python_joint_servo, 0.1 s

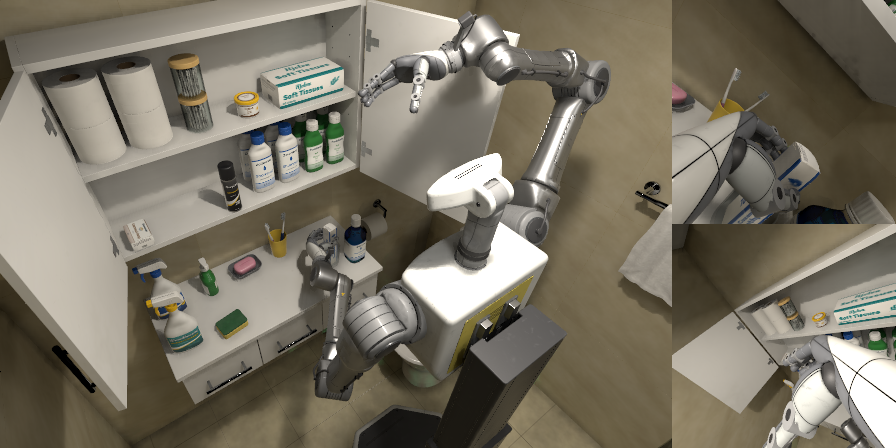R joints 148 78 -75 121 135 -43 104, 323 34 1776, -30 84 -45, 95 28 -11, 104, tips 9 -10 133, 25 112 135, 7 113 135, -11 113 131. L joints 12 8 -34 95 -15 -22 111, 657 -23 1078, 40 -89 -22, -91 -41 0, 44, tips 13 -19 133, 25 -78 135, 6 -80 136, -10 -83 131. Torso joints 931. Camera -284 575 2171, 61 -41 -68, -56 -83 0
right.servo_j([2.582, 1.354, -1.305, 2.103, 2.358, -0.752, 1.821])
right.gripper.move(0.104)
right.move_thumb(0.009, -0.010, 0.133)
right.move_index(0.025, 0.112, 0.135)
right.move_middle(0.007, 0.113, 0.135)
right.move_ring(-0.011, 0.113, 0.131)
left.servo_j([0.211, 0.145, -0.599, 1.660, -0.261, -0.389, 1.942])
left.gripper.move(0.044)
left.move_thumb(0.013, -0.019, 0.133)
left.move_index(0.025, -0.078, 0.135)
left.move_middle(0.006, -0.080, 0.136)
left.move_ring(-0.010, -0.083, 0.131)
torso.move(0.931)

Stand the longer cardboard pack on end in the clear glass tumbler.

right.servo_j([2.584, 1.353, -1.305, 2.103, 2.357, -0.752, 1.823])
left.servo_j([0.201, 0.191, -0.599, 1.700, -0.231, -0.394, 1.944])
left.gripper.move(0.061)
left.move_thumb(0.012, -0.010, 0.133)
left.move_index(0.025, -0.089, 0.135)
left.move_middle(0.006, -0.090, 0.135)
left.move_ring(-0.011, -0.093, 0.131)
